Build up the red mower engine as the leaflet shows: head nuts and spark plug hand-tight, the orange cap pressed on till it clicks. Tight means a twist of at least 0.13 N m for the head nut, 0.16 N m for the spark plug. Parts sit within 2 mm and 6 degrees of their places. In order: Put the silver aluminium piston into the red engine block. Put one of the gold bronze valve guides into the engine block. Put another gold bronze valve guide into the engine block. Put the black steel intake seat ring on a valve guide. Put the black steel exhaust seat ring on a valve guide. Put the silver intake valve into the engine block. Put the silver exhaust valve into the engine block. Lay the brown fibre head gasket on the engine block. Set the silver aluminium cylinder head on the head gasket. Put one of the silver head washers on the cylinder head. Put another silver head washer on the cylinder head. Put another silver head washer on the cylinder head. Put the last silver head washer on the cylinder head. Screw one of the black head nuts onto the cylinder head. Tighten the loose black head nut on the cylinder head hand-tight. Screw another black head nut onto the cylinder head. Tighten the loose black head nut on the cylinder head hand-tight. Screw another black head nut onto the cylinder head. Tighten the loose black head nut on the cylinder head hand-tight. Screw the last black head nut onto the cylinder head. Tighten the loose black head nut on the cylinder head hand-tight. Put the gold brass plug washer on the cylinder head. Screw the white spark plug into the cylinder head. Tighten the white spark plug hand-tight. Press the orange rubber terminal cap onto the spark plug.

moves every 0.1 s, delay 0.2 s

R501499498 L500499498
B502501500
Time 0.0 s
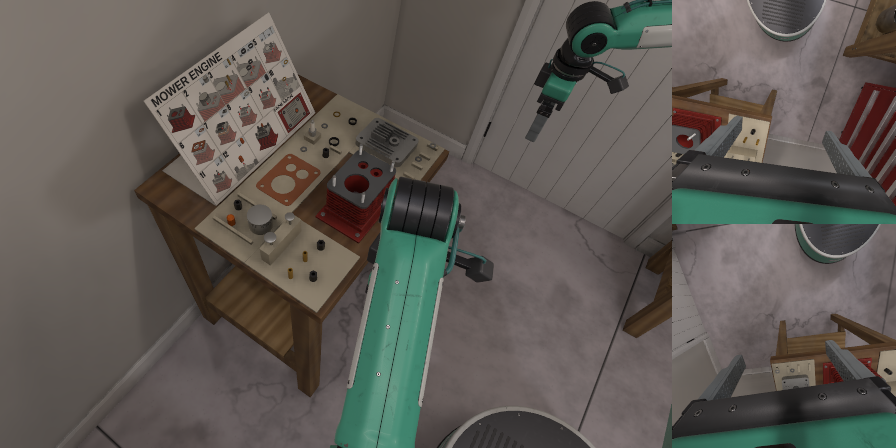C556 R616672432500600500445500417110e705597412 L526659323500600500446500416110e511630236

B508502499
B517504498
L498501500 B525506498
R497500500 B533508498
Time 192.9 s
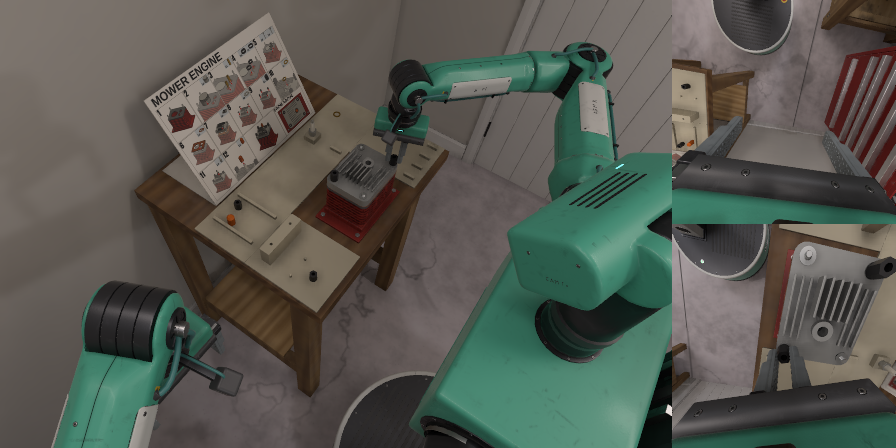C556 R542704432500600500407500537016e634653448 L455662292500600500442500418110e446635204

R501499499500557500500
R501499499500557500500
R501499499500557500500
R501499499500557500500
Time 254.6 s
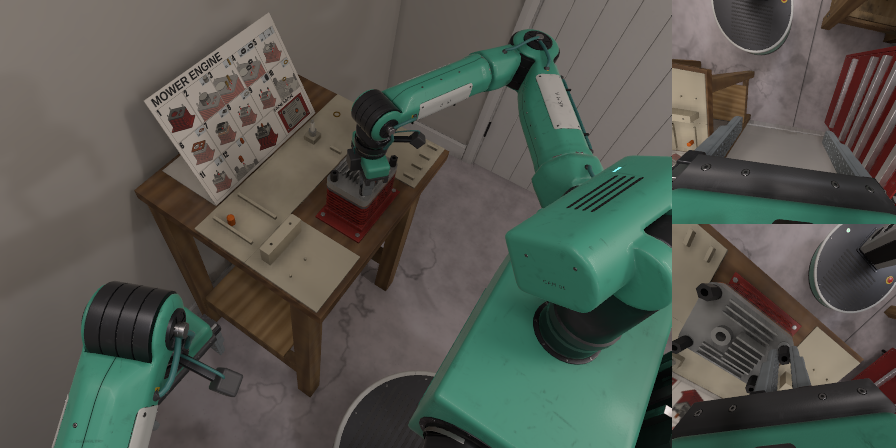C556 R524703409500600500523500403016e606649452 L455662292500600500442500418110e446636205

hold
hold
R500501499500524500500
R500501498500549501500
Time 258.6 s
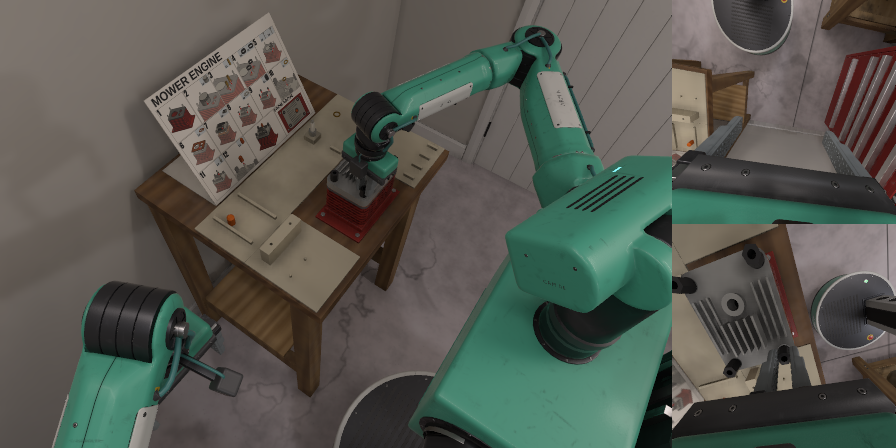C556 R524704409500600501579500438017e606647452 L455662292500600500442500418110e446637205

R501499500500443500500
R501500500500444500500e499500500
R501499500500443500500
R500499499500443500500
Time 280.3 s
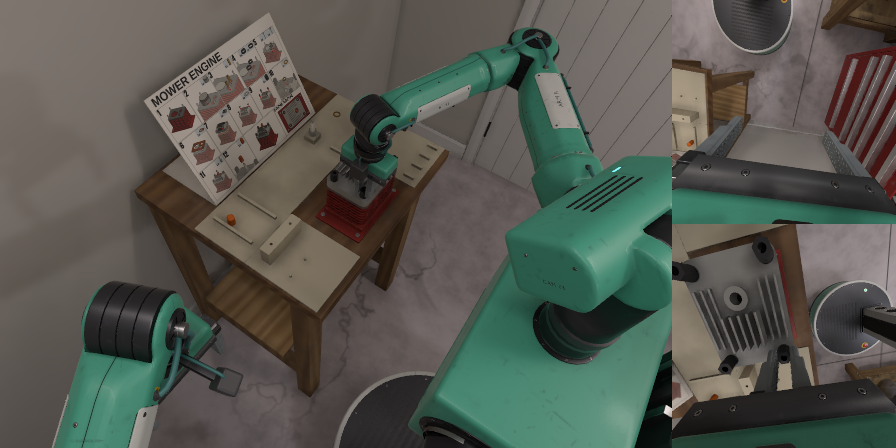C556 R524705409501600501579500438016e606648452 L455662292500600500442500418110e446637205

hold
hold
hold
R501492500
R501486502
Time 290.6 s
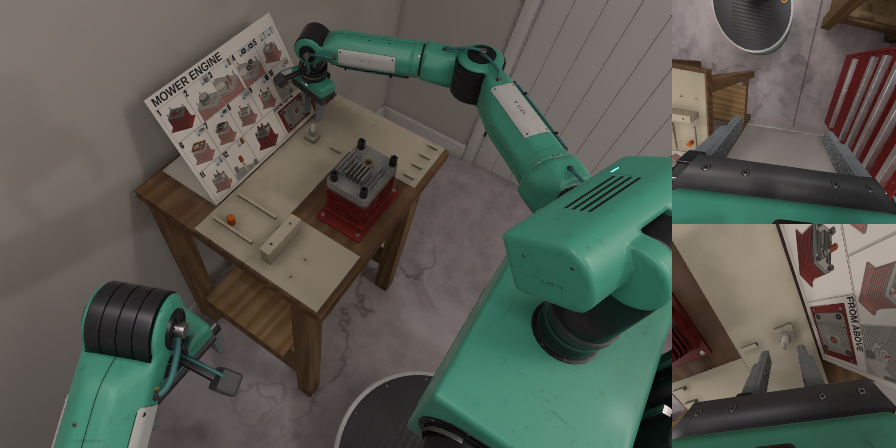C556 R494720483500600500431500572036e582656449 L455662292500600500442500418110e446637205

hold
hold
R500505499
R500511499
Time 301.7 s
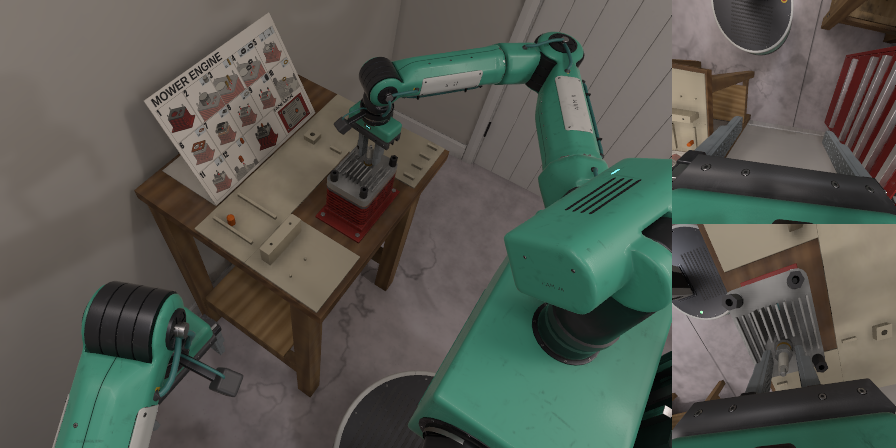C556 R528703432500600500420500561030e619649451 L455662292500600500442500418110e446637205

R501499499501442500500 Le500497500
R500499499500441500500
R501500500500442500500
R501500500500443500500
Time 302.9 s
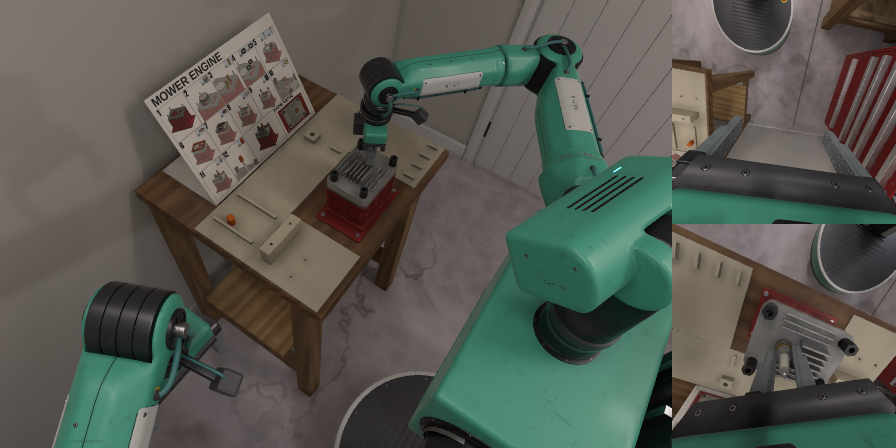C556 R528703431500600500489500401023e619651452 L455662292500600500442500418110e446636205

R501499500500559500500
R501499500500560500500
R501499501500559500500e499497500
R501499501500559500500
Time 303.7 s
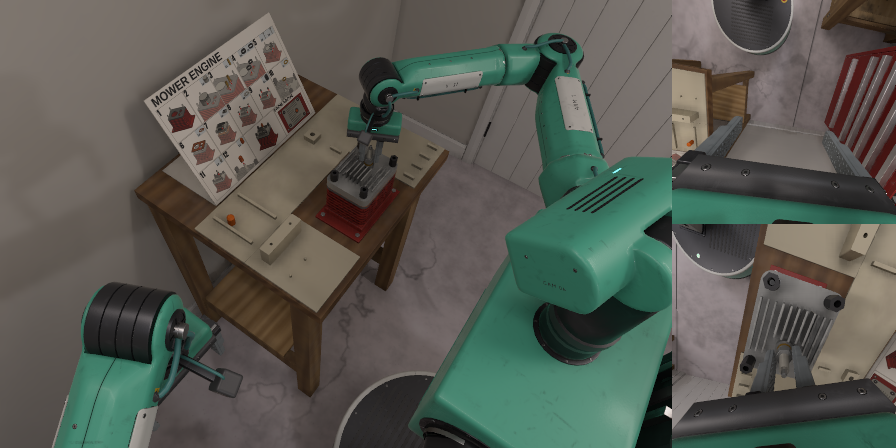C556 R527703431500600500404500526022e619650452 L455662292500600500442500418110e446636205

R502499501500559500500
R502499500500559499500e497497500
R502499500500559499500
R502499500500558500500
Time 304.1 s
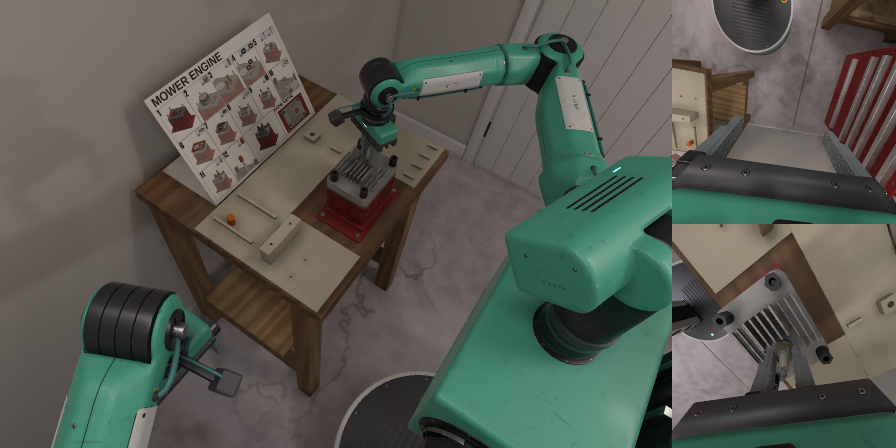C556 R527703431499600500460500592022e619650452 L455662292500600500442500418110e446636205

R502499500500559500500
R502499500499558500500
R502499500499558500500e499497500
R502499499499557499500
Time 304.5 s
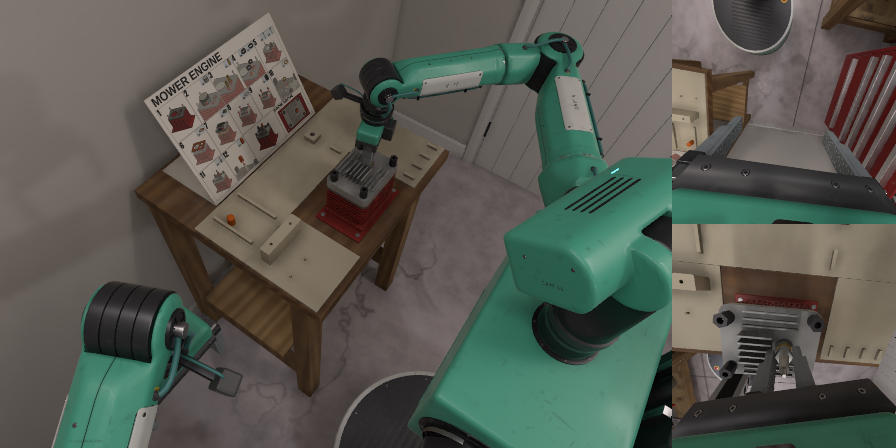C556 R527703432500600500546500589022e619650452 L455662292500600500442500418110e446637205

R502499499499558500500
R502499499500558500500
R502499499500559499500e497497500
R502499499499558500500
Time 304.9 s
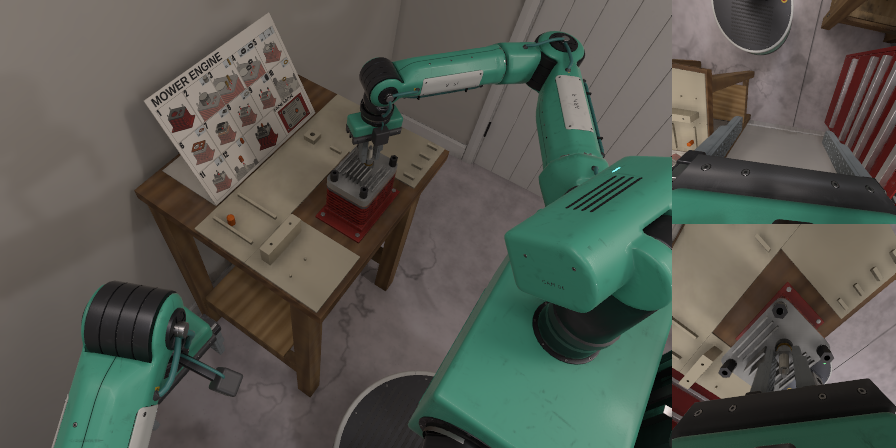C556 R527703432499600500595501532022e619649451 L455662292500600500442500418110e446636205

R501499499499558500500
R501499499499558499500
R501499499500554499500e498498501
R501499499500533500500
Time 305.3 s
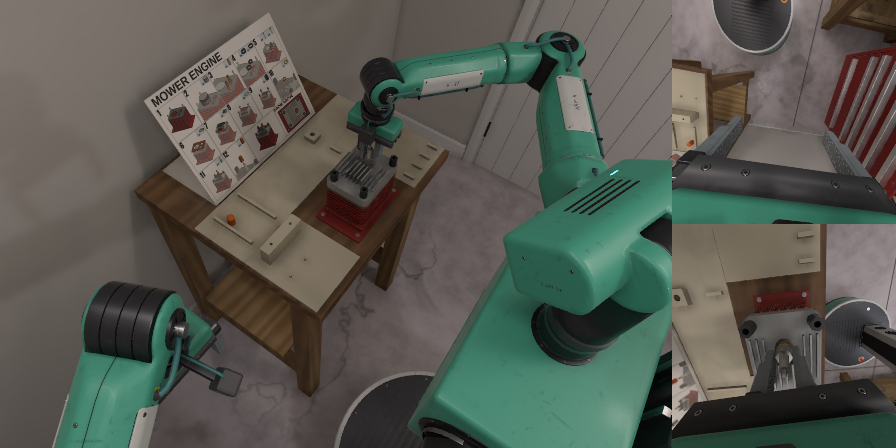C556 R528703432499600500578500438022e619649451 L455662292500600500442500418110e446637205

R501499499500511500500
hold
hold
R501499499500476500514
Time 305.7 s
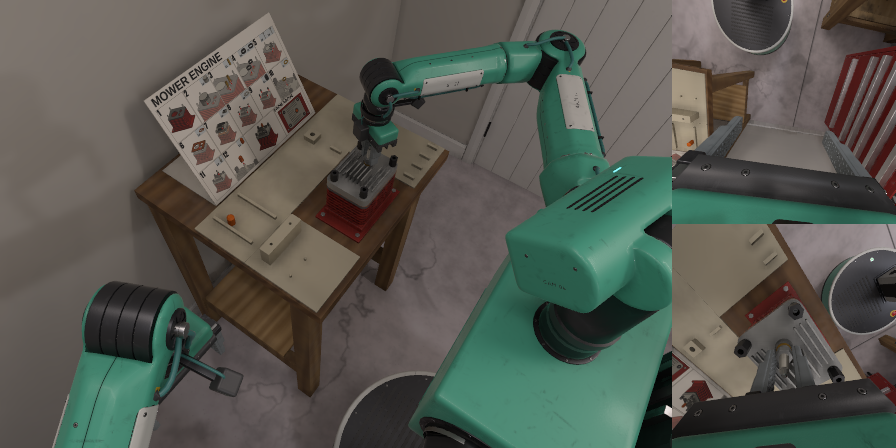C556 R528703432500600500547500412022e619648451 L455662292500600500442500418110e446636205

R501499499500451500508
R501499500500442500500e497499500
R500499500500442500500
R500499499500442500500
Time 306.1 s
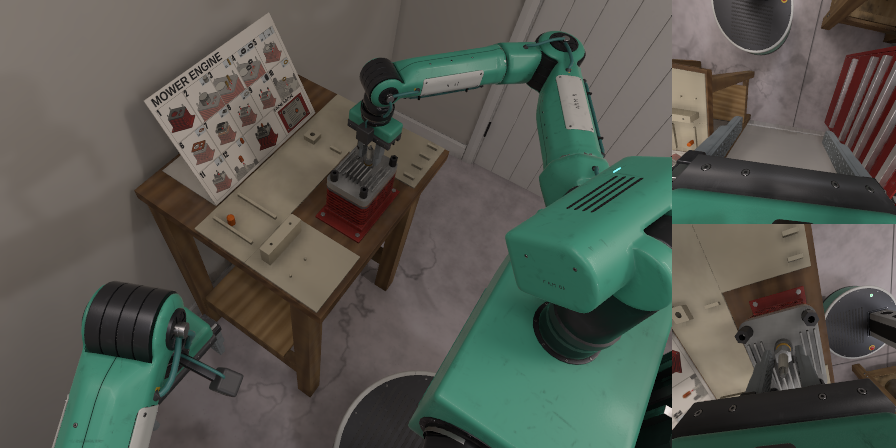C556 R528703431500600500582500443030e619649451 L455662292500600500442500418110e446636205

R501500499500442500500
R501499499500442501500e499501500
R501499500500442501500
R501499500501442501500
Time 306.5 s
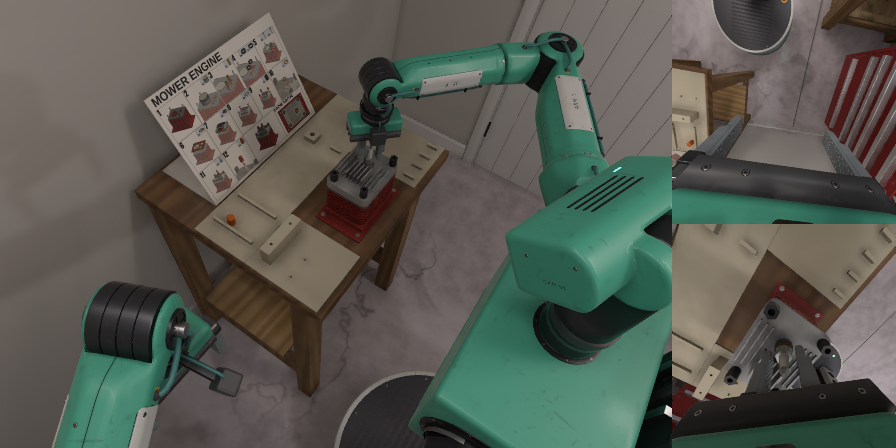C556 R528703432500600499596500528030e619649452 L455662292500600500442500418110e446636205

R501499499501441500500e497498500
R501499499500443500500
R500498499500442500500
R501499499500443500500
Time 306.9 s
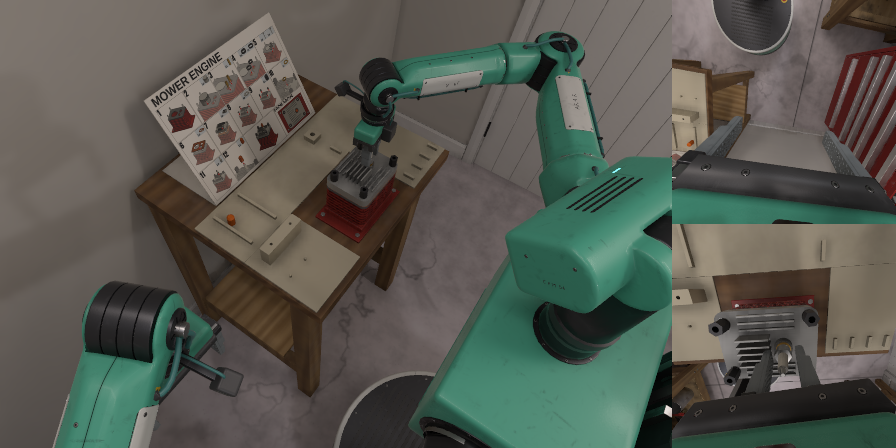C556 R528703432500600500539500592030e619649451 L455662292500600500442500418110e446637205

R501499499500442501500e499499500
R501499500500442501500
R501499500500442500500
R501500499500442500500
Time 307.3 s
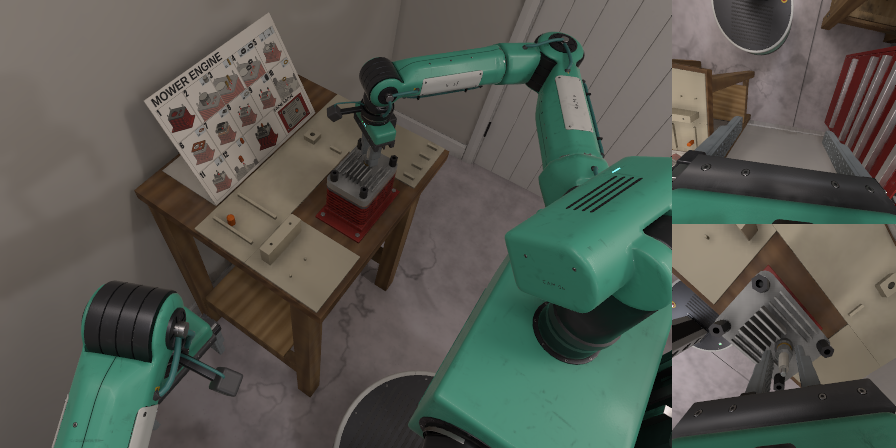C556 R528703431500600500464500593030e619649452 L455662292500600500442500418110e446636205

R501499499500442500500e497498500
R501499500501442500500
R501499500501443501500
R501500499500443500500
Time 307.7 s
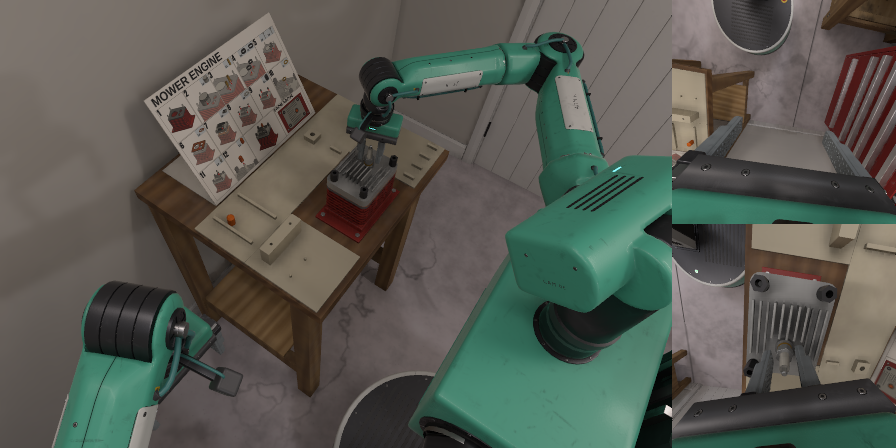C556 R528703432500600500402500519030e619650452 L455662292500600500442500418110e446636205

R501499499500442500500
R500499499500441500500e497498500
R501499500500443500500
R501498499500443500500
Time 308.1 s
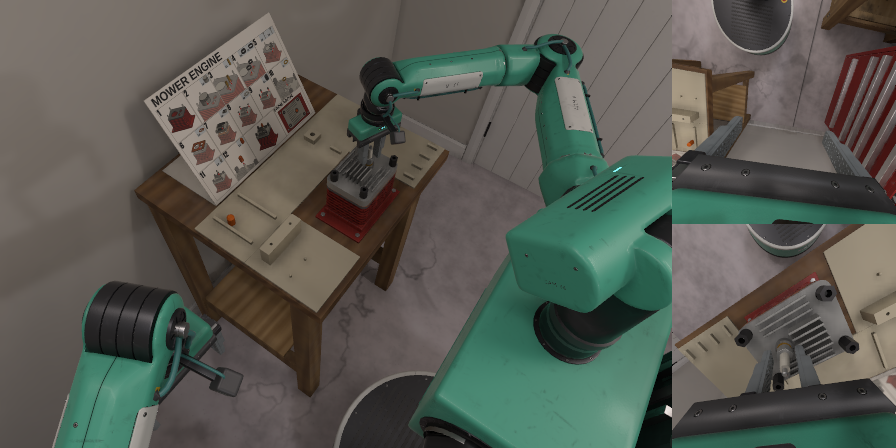C556 R528703432500600500423500437030e619651452 L455662292500600500442500418110e446636205

R501499499500446500500
R501500499501467500500
R501500500500492500470
R501499499500522500500e498496500
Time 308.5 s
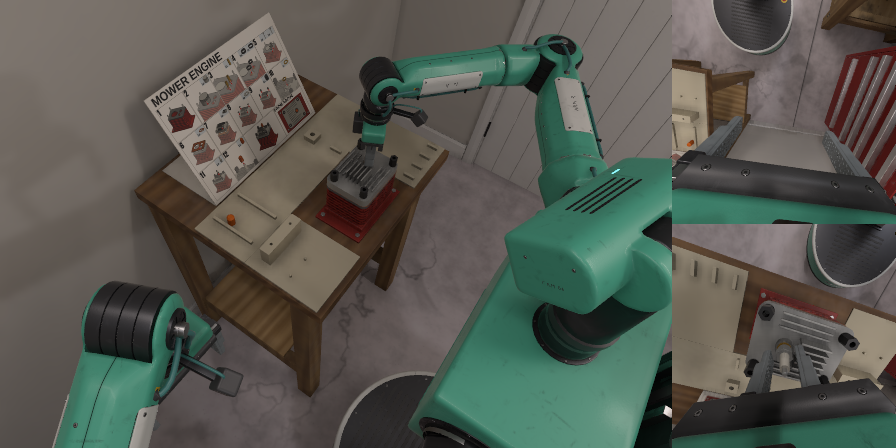C556 R528703432500600499486499401030e619651452 L455662292500600500442500418110e446637205

R501499499500547500500
R501499500500557500500
R501499500500558500500
R501499500500558500500e498498500
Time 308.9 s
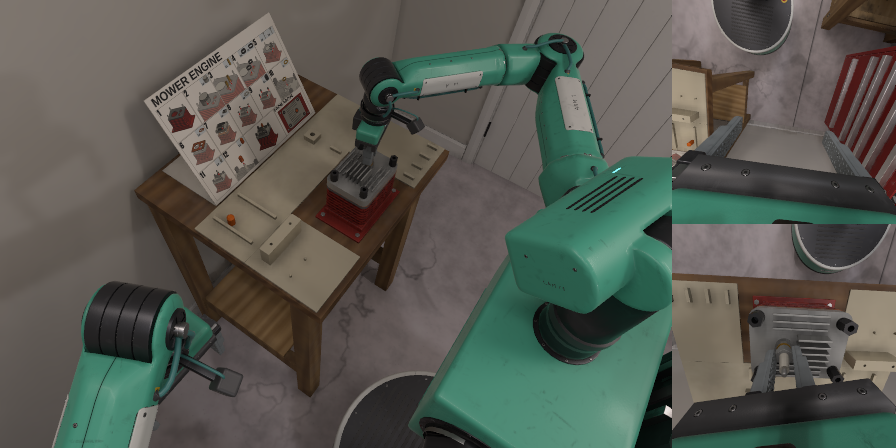C556 R528703431500600499451499413022e619650452 L455662292500600500442500418110e446636205

R501499500500558500500
R501499500500557500500
R501499501500558500500
R501499501500558500500e498497500
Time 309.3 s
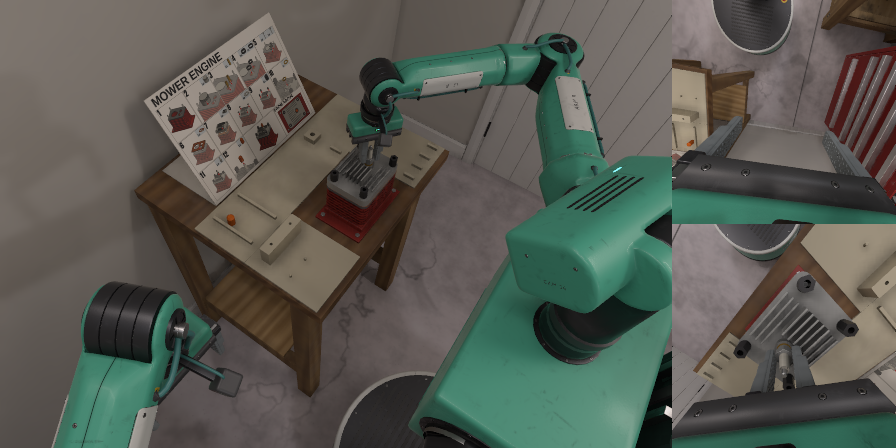C556 R528703431500600500401500483022e619650452 L455662292500600500442500418110e446636205

R501499501500558500500
R502499501500558500500
R502499500500558500500
R502499500499558499500e497497500
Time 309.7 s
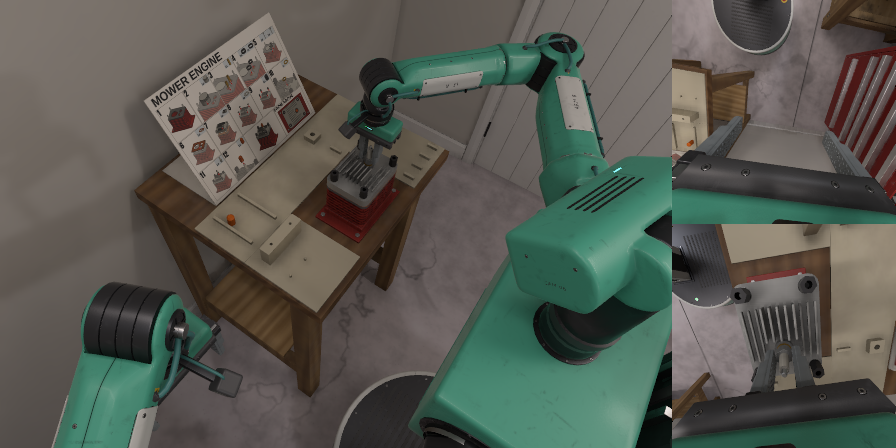C556 R527703431499600500425500566022e619650451 L455662292500600500442500418110e446636205

R502499500499558499500
R502499500500558500500
R502499500500558500500
R502499500500559500500e498498500
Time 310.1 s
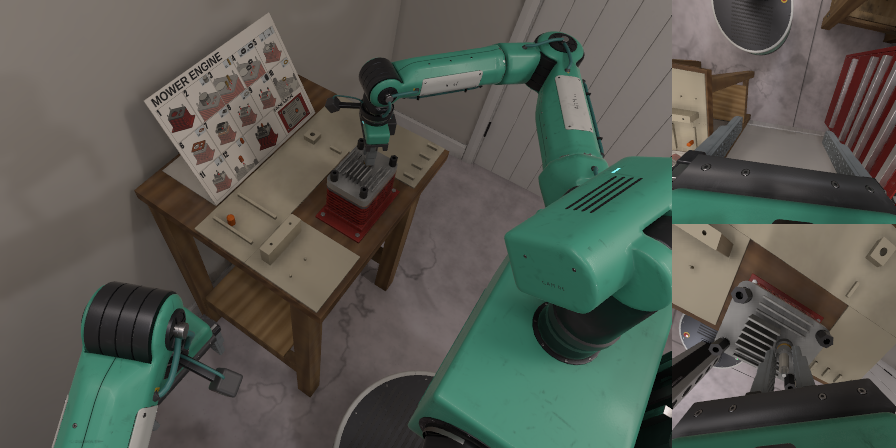C556 R527703431500600500502500600022e619649452 L455662292500600500442500418110e446637205

R502499500499558500500
R502499499499557500500
R502499499499558500500
R502499499499559500500e499498500
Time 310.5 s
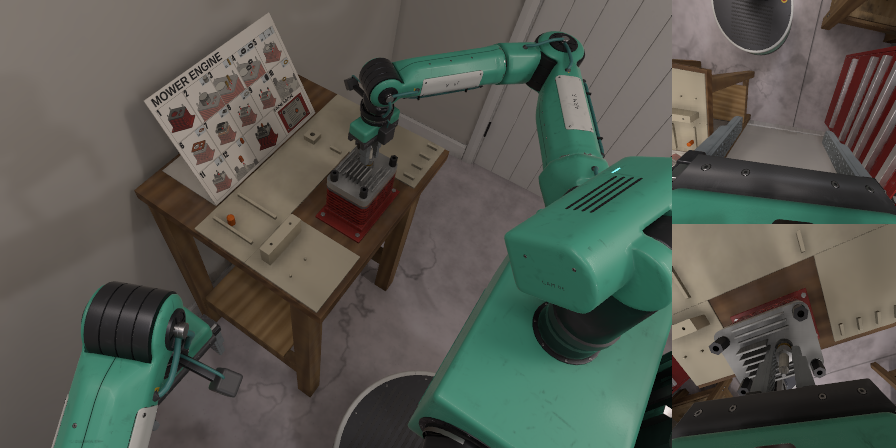C556 R527703432499600500579500561022e619649451 L455662292500600500442500418110e446636205

R502499499500558500500
R501499499500557499500
R501499499499558500500e497498500
R501499499499557500500
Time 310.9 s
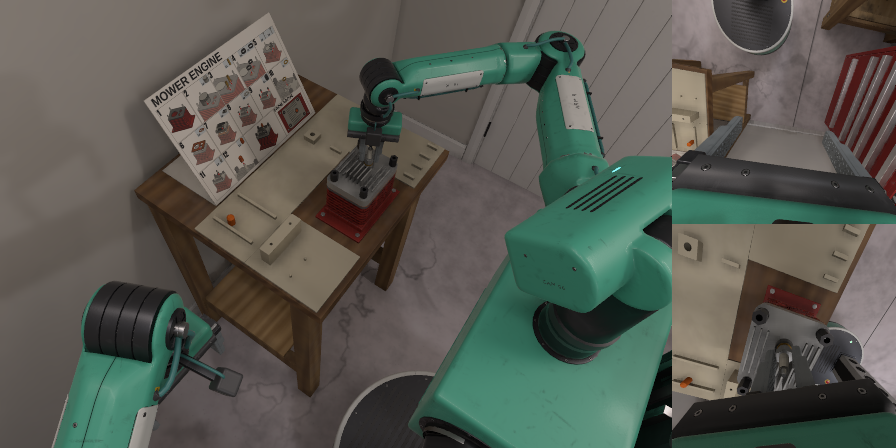C556 R528703432500600500597500477022e619649451 L455662292500600500442500418110e446636205

R501499499500554500500
R501499499500534499500
hold
R501499500500502500500
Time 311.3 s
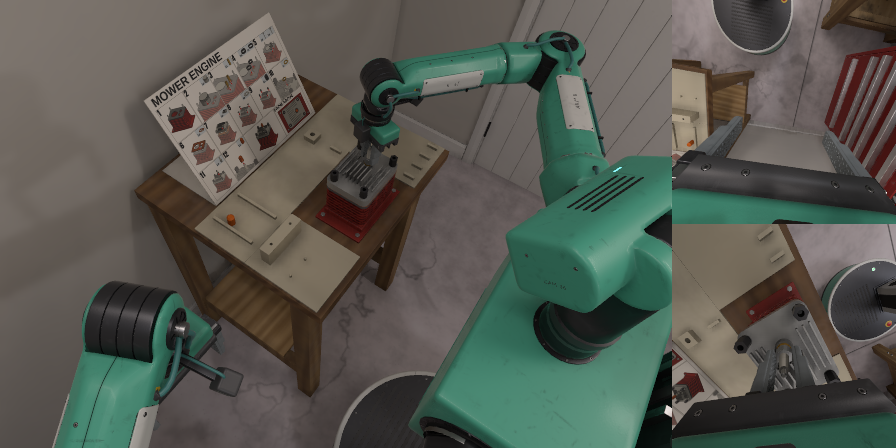C556 R528703432500600500550500414022e619649451 L455662292500600500442500418110e446636205

hold
hold
R501499499500475500514
R501499499500450500508e498497500
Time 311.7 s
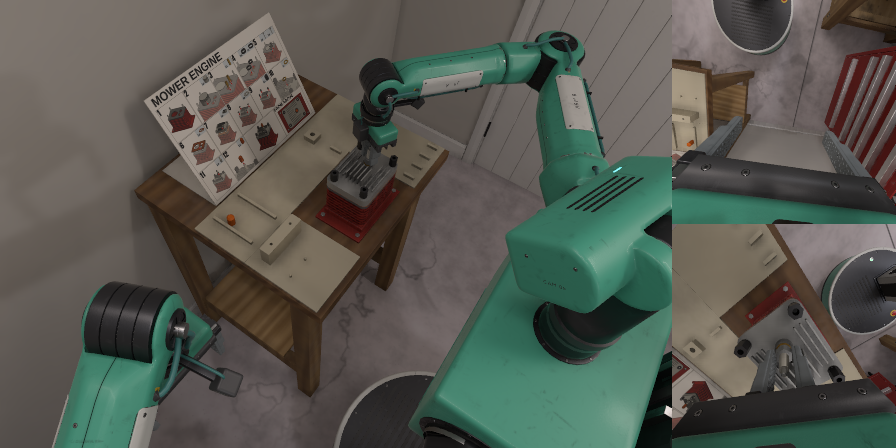C556 R528703432500600500546500411022e619649451 L455662292500600500442500418110e446636205

R501499500500442500500
R501498500500442500500
R501499499500443500500
R500499499500443501500
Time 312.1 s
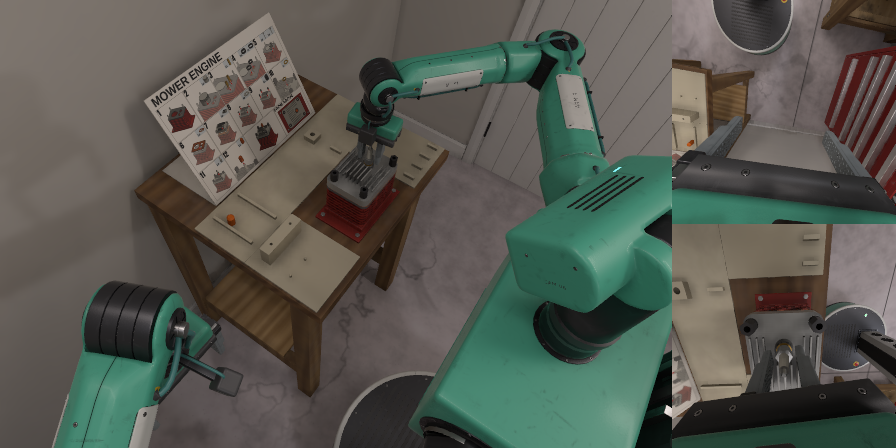C556 R528703432500600500588500453030e619648451 L455662292500600500442500418110e446636205

R500499499500442501500e499499500
R501499499500442500500
R501499499501441500500
R501499499500442500500
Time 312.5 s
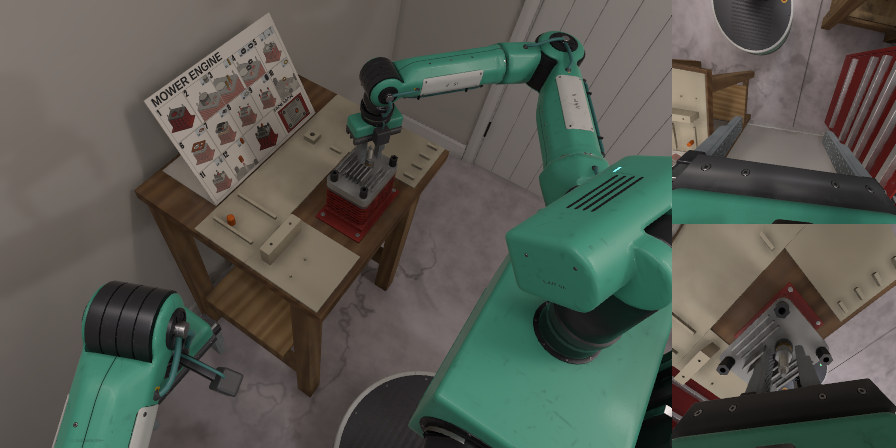C556 R528703432500600500588500548030e619649451 L455662292500600500442500418110e446636205

R501499500500443500500e498498500
R501499500500442501500
R501499499500442501500
R501499499500443500500
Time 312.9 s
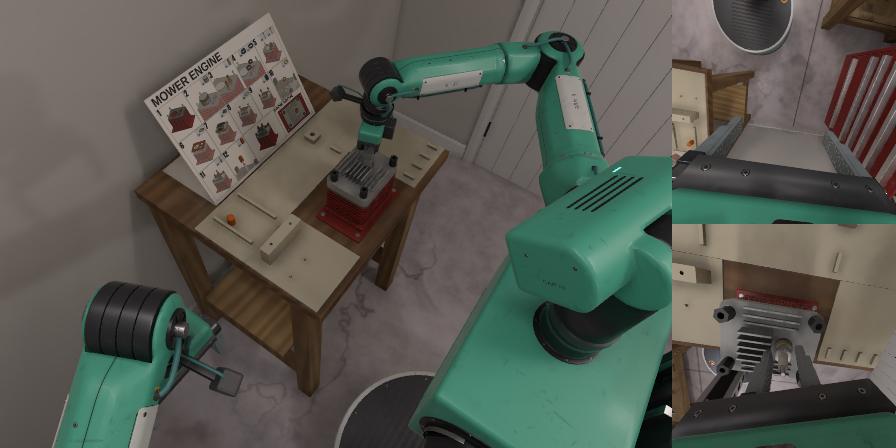C556 R528703432500600500529500596030e619649452 L455662292500600500442500418110e446636205

R501499499501442500500e496499500
R501499499500443500500
R501499499500442500500
R501500500500441500500
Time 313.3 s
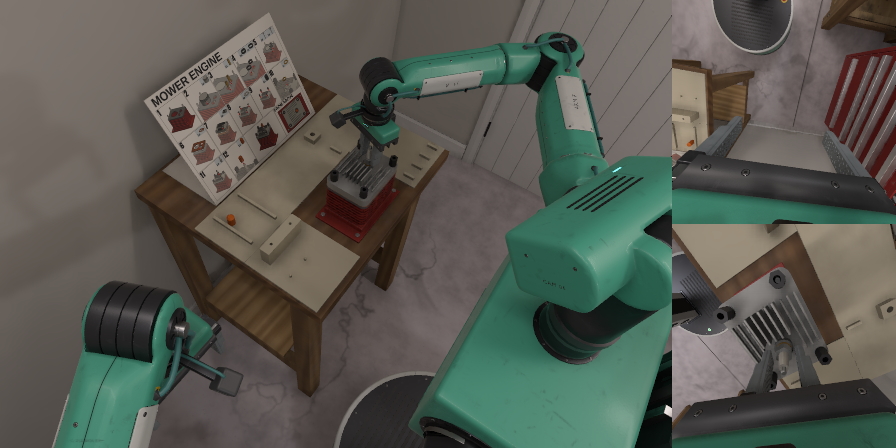C556 R528703432500600500444500583030e619649452 L455662292500600500442500418110e446636205

R501499500500441501500e500501500
R501499500500443501500
R501499499501442500500
R500500499501442500500e497499500 Le499501501
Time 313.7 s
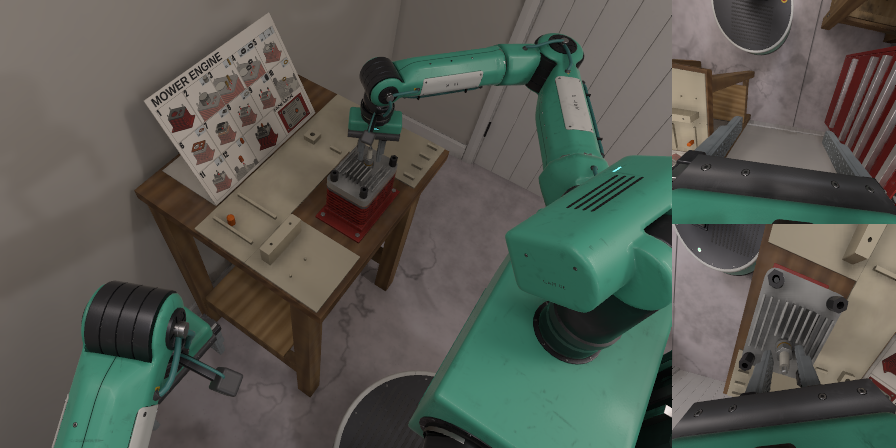C556 R528703432500600500400500498030e619650452 L455662292500600500442500418110e446636205

R500499499500442500500
R501499499500443500500
R501499499500443500500
R501499500501446500500e497499500
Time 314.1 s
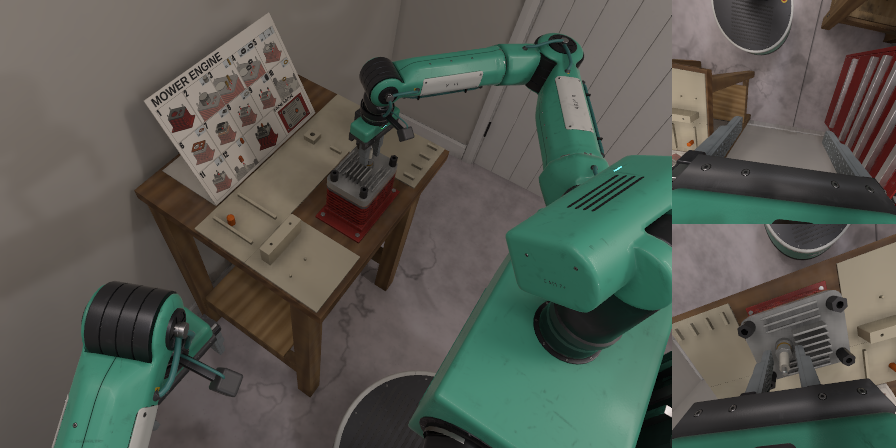C556 R528703432500600500438500422030e619650452 L455662292500600500442500418110e446636205

R501499500501466500500
R501499499500492500470
R501499499500523500500
R501499500500546500500
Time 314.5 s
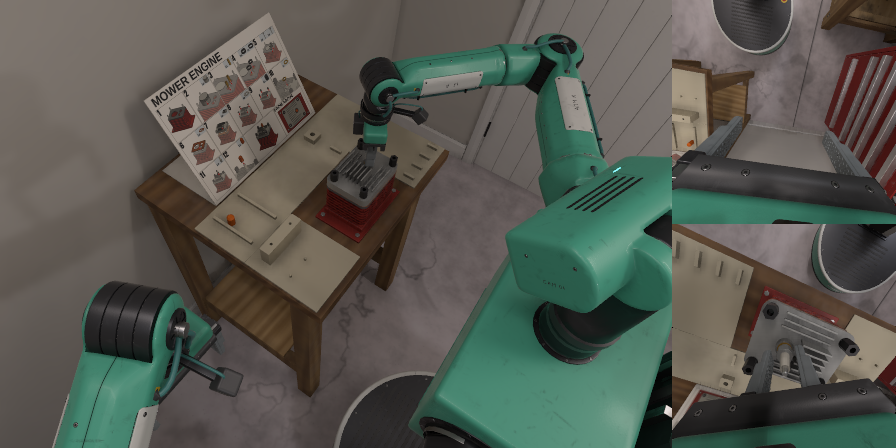C556 R528703432500600500495500400030e619650452 L455662292500600500442500418110e446637205

R501499500500556500500e497499500
R501499500500558500500
R501499500500559500500
R501499500500558500500e498497500
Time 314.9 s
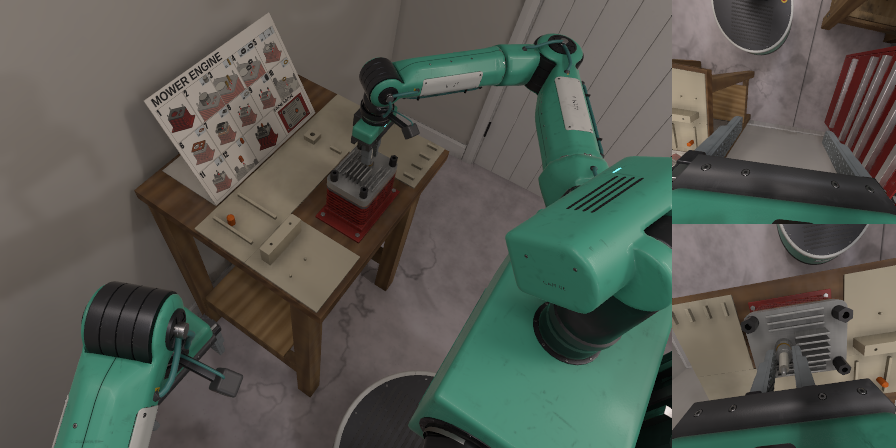C556 R528703431500600500433500425022e619650452 L455662292500600500442500418110e446637205

R501499500500557500500
R501499500500559500500
R501499500500558500500
R501499500500558500500e498497500
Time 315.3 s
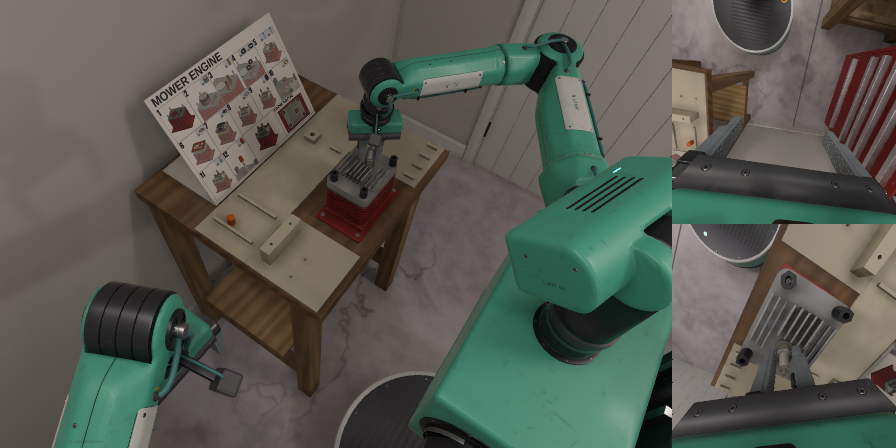C556 R528703431500600500400500494022e619650452 L455662292500600500442500418110e446637205

R502499500500558500500
R502499500499559500500
R502499500499558500500
R502499500500558500500e498498500
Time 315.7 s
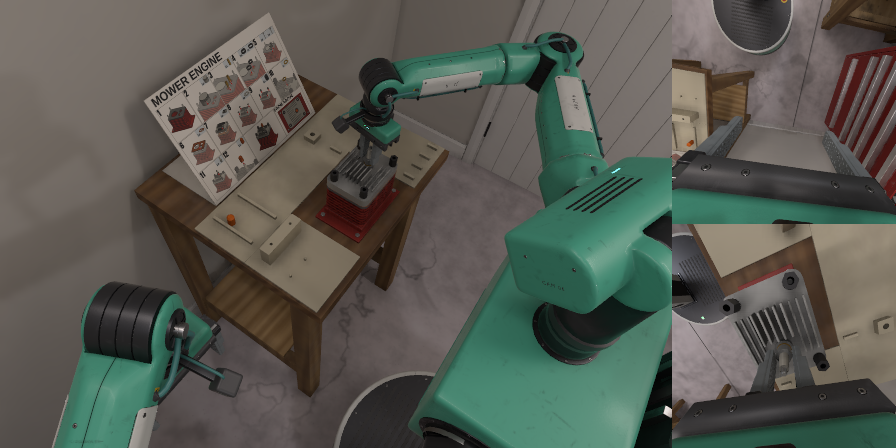C556 R527703431500600500441500580022e619649452 L455662292500600500442500418110e446637205

R502499500500557499500
R502499500500557499500
R502499500500557500500
R502499500500558500500e498498500
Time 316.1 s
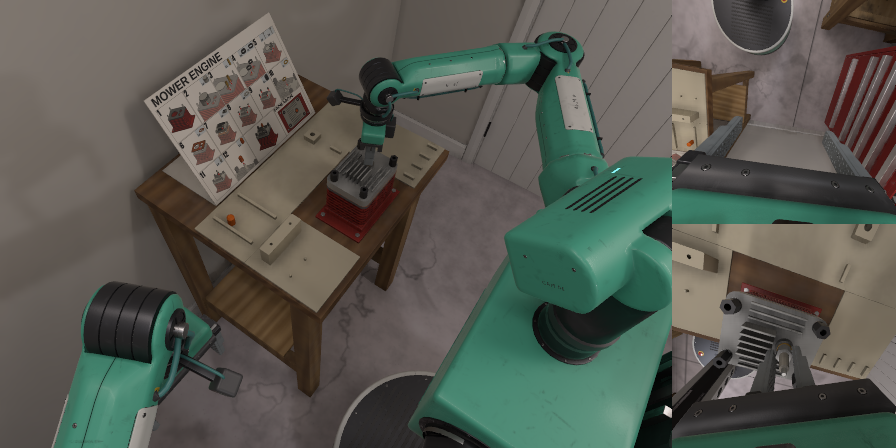C556 R527703431500600500525500597022e619649452 L455662292500600500442500418110e446637205

R502499500499558500500
R502499499499557500500
R502499499500558500500e498498500
R502499499500558500500
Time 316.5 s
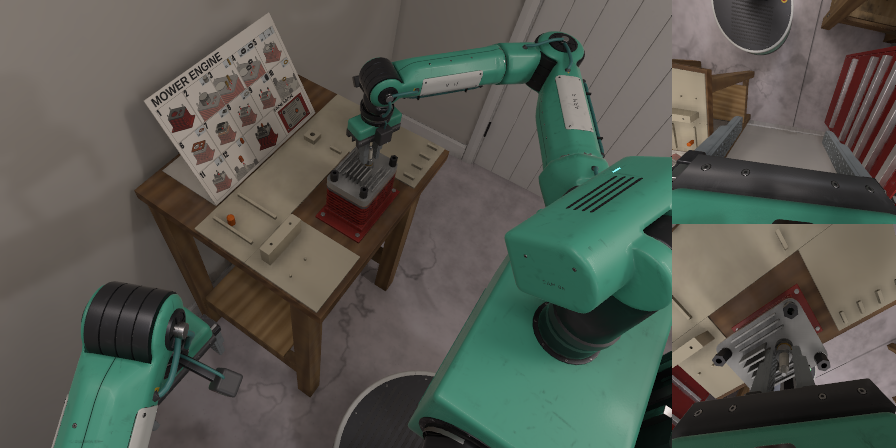C556 R527703432500600500585500552022e619649451 L455662292500600500442500418110e446637205

R501499499500558500500
R501499499499558500500e497498500
R501499499499557500500
R501499499500554500500
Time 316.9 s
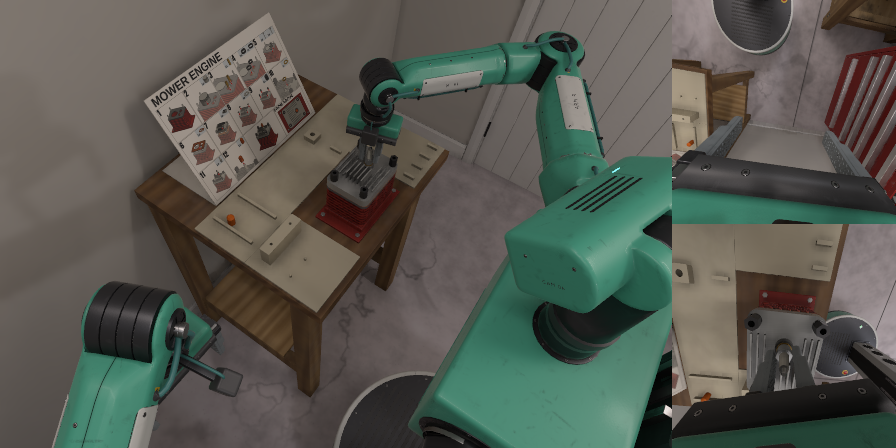C556 R528703432500600500594500467022e619649451 L455662292500600500442500418110e446637205

R501499500500533499500
R501499500500511500500
R501499500500502500500
hold
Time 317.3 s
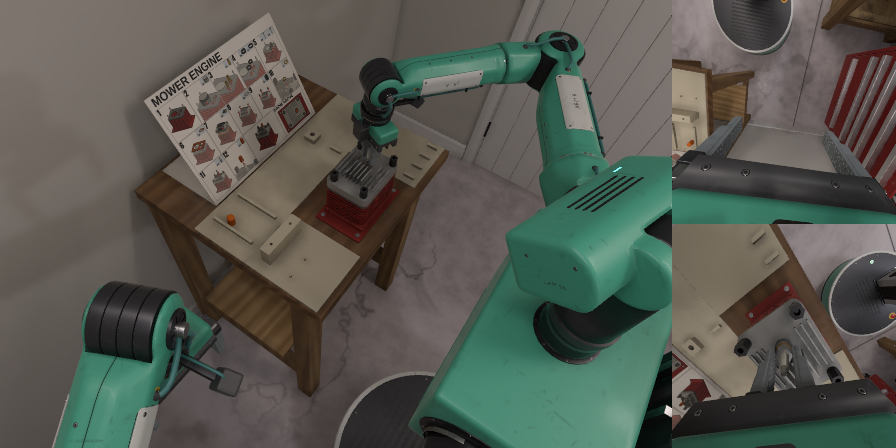C556 R528703432500600500549500413022e619649451 L455662292500600500442500418110e446636205

R501499500500496500514
R501499500500477500508
R501499499500456500500e498497500
R501499499500446500500
